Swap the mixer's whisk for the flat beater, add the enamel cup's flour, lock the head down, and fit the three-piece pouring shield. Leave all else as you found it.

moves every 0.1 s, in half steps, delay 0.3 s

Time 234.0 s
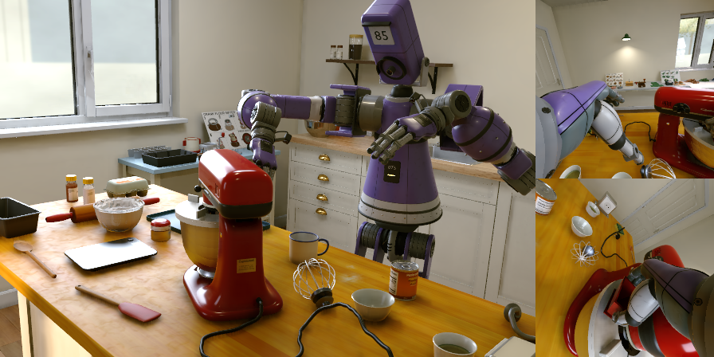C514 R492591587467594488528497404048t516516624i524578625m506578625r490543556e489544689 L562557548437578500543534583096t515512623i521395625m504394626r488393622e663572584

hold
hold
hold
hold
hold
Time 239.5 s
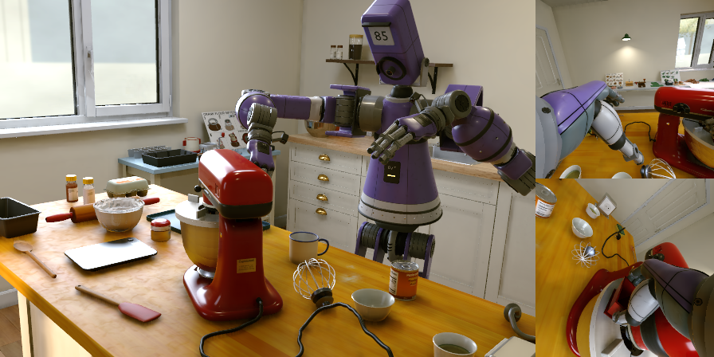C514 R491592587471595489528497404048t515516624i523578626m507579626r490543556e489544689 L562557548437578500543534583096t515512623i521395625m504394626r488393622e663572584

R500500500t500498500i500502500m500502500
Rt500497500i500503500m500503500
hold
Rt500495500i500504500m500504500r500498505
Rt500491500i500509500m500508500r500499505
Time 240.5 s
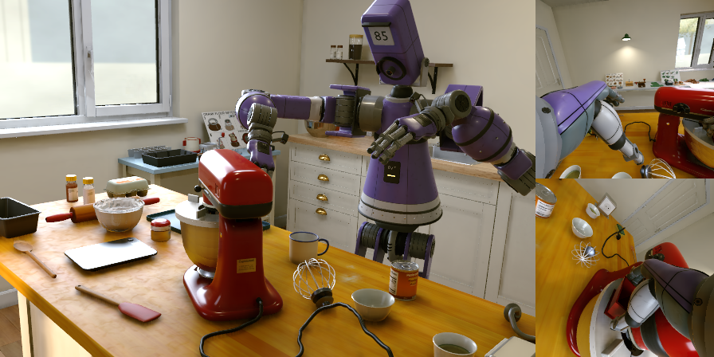C514 R491592587471595489528497404072t515503625i524590626m507590626r490542561e489544689 L562557548437578500543534583096t515512623i521395625m504394626r488393622e663572584

R506496501
R516484505t500496500i500504500m500504500
R536458515500504503500t500495500i500505500m499506500
R553440525500508507500
R565434534502512509500t500493499i500505500m500507499
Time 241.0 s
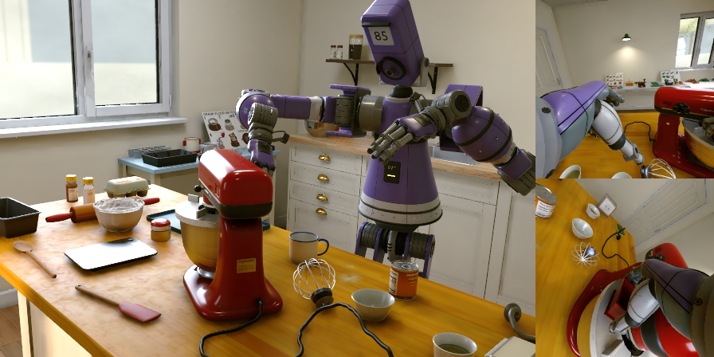C514 R492591587471595489528497404078t515500625i524593626m507593626r490540566e489544689 L562557548437578500543534583096t515512623i521395625m504394626r488393622e663572584

R569438539502514509500t500496500i500504500m500504500
R567440537502514509500t500493499i500507499m500507500
R562444534503514508500m500505500e511456492
R552452526502510506500
R539462519501506504500
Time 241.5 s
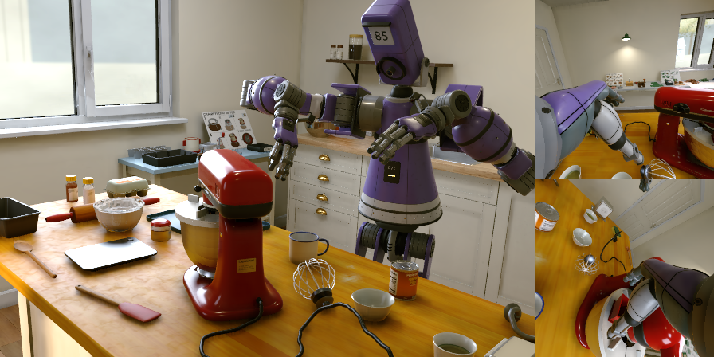C514 R507576596464593492519499402095t515492624i524601626m506602626r490541566e489537692 L562557548437578500543534583096t515512623i521395625m504394626r488393622e663572584

R520484510
hold
hold
hold
hold
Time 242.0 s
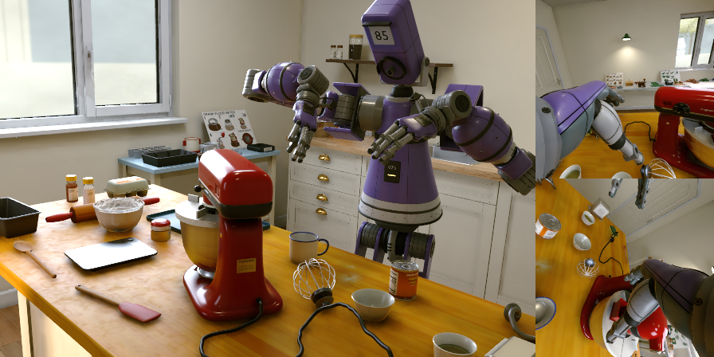C514 R517567601460591495513500401096t515488623i524604625m506606625r490541566e491529690 L562557548437578501543534583096t515512623i521395625m504394626r488393622e663572584

hold
hold
hold
hold
hold
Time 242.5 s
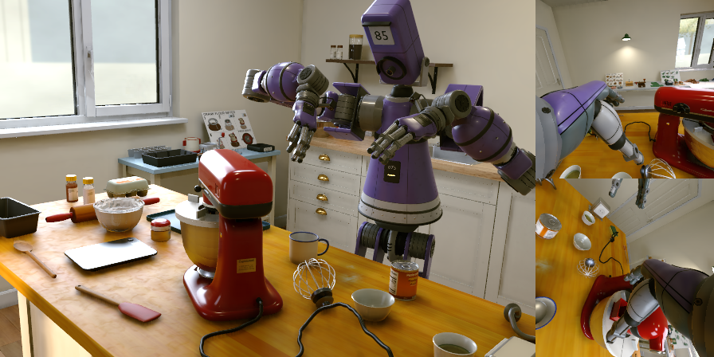C514 R517567601460591495513500401096t515488623i524604625m506606625r490541566e491529690 L562557548437578500543534583096t515512623i521395625m504394626r488393622e663572584

hold
hold
hold
hold
hold
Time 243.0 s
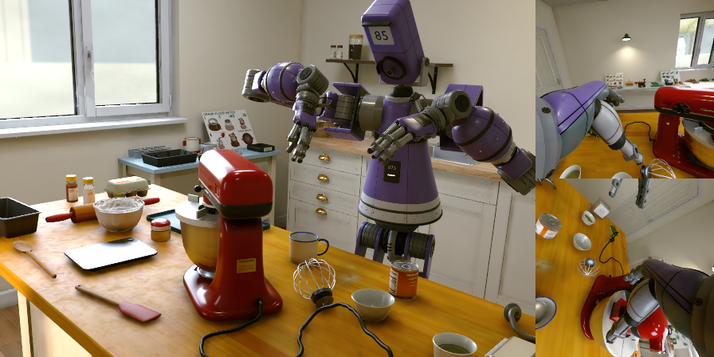C514 R517567601460591495513500401096t515488623i524604625m506606625r490541566e491529690 L562557548437578500543534583096t515512623i521395625m504394626r488393622e663572584

hold
hold
hold
hold
hold
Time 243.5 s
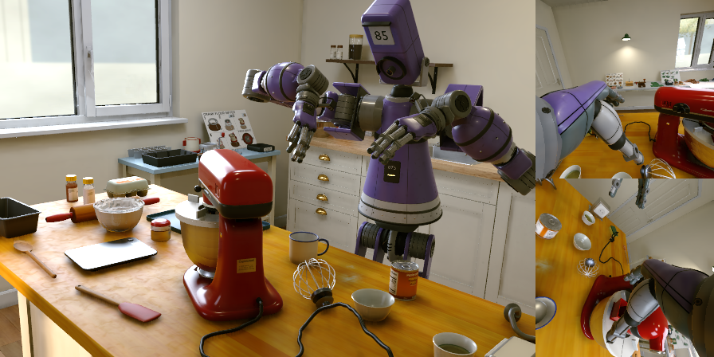C514 R517567601460591495513500401096t515488623i524604625m506606625r490541566e491529690 L562557548437578500543534583096t515512623i521395625m504394626r488393622e663572584

hold
hold
hold
hold
hold
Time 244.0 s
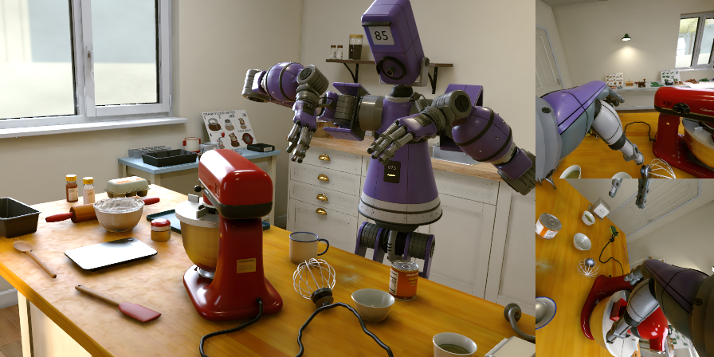C514 R517567601460591495513500401096t515488623i524604625m506606625r490541566e491529690 L562557548437578500543534583096t515512623i521395625m504394626r488393622e663572584

hold
hold
hold
hold
hold
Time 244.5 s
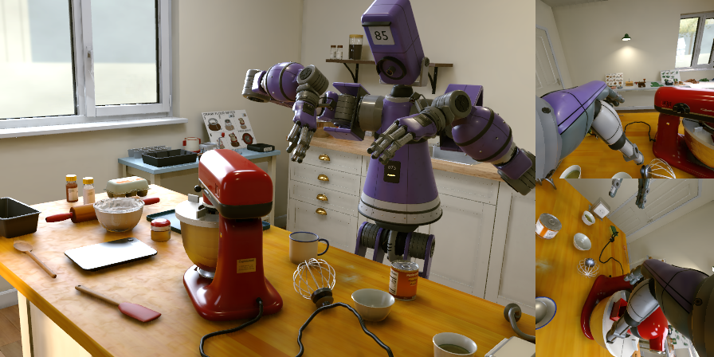C514 R517567601460591495513500401096t515488623i524604625m506606625r490541566e491529690 L562557548437578500543534583096t515512623i521395625m504394626r488393622e663572584

hold
hold
hold
hold
hold
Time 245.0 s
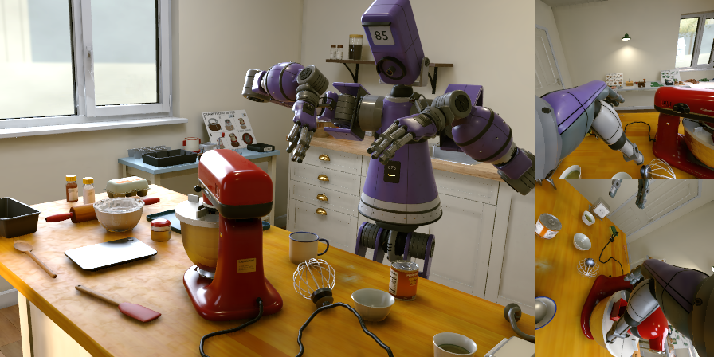C514 R517567601460591495513500401096t515488623i524604625m506606625r490541566e491529690 L562557548437578500543534583096t515512623i521395625m504394626r488393622e663572584

hold
hold
hold
hold
hold
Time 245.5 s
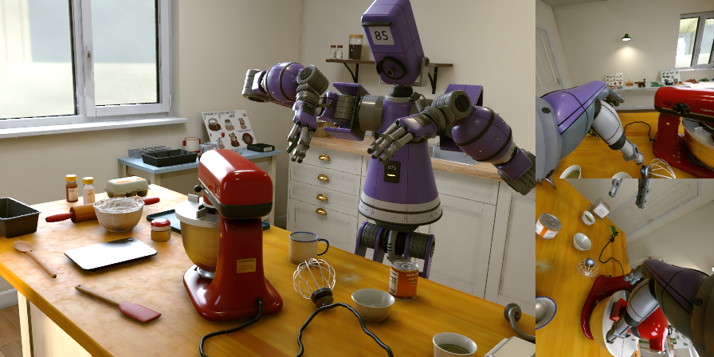C514 R517567601460591495513500401096t515488623i524604625m506606625r490541566e491529690 L562557548437578500543534583096t515512623i521395625m504394626r488393622e663572584

hold
hold
hold
hold
hold
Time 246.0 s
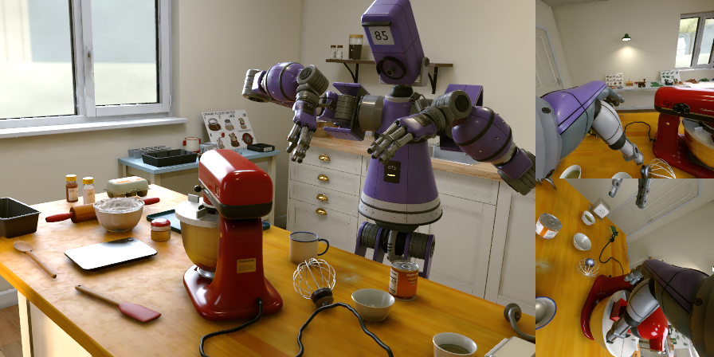C514 R517567601460591495513500401096t515488623i524604625m506606625r490541566e491529690 L562557548437578500543534583096t515512623i521395625m504394626r488393622e663572584

hold
hold
hold
hold
hold
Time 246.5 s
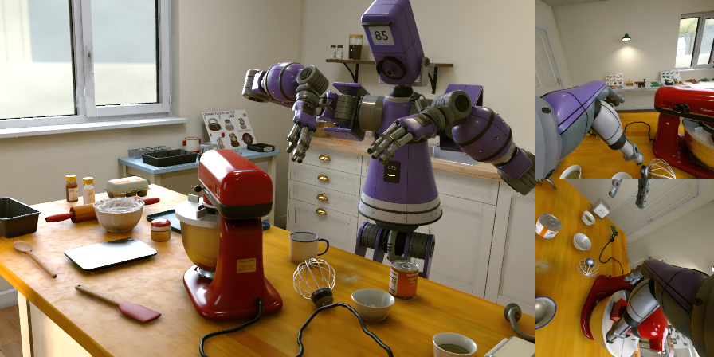C514 R517567601460591495513500401096t515488623i524604625m506606625r490541566e491529690 L562557548437578500543534583096t515512623i521395625m504394626r488393622e663572584

hold
hold
hold
hold
hold
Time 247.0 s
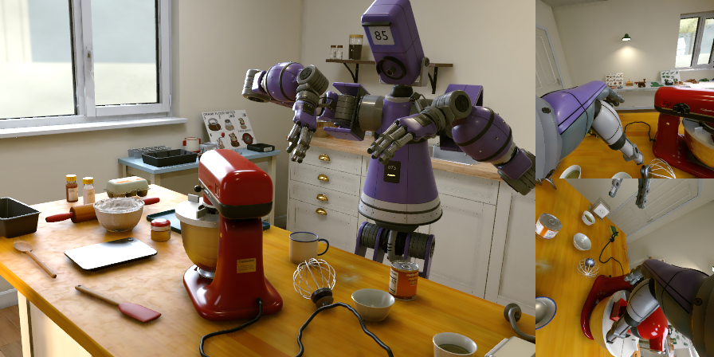C514 R517567601460591495513500401096t515488623i524604625m506606625r490541566e491529690 L562557548437578500543534583096t515512623i521395625m504394626r488393622e663572584

hold
hold
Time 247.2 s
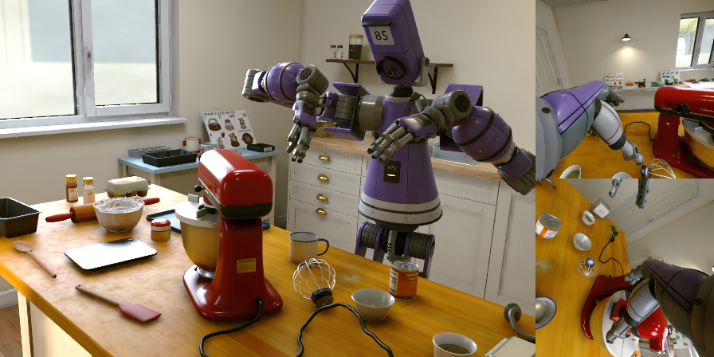C514 R517567601460591495513500401096t515488623i524604625m506606625r490541566e491529690 L562557548437578500543534583096t515512623i521395625m504394626r488393622e663572584

hold
hold
hold
hold
hold
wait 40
done
